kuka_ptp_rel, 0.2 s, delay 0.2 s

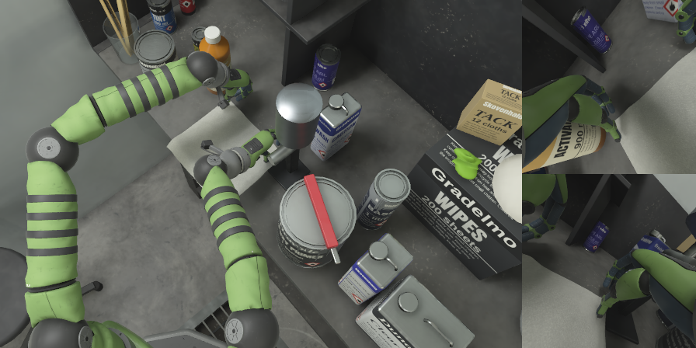R joints -35 83 37 50 -118 70 91, 724 328 36, 43 -7 -90, 90 0 43, 39, tips 15 13 146, 23 67 144, 6 67 144. L joints -127 -52 -114 73 -78 57 2, 736 531 39, -11 21 -97, -98 13 14, 36, tips 15 -15 147, 23 -66 143, 6 -67 144. Torso joints 500. Camera 344 -68 1182, 25 29 -92, 77 -64 0

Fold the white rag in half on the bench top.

R: PTP_REL {A1 -0.05, A2 -4.32, A3 -0.19, A4 9.64, A5 -2.82, A6 3.67, A7 6.06}
R: GRIP(35.9)
L: PTP_REL {A1 9.16, A2 4.74, A3 5.10, A4 9.69, A5 1.48, A6 -6.13, A7 2.72}
L: GRIP(36.2)
SET_torso({t1 1.4})
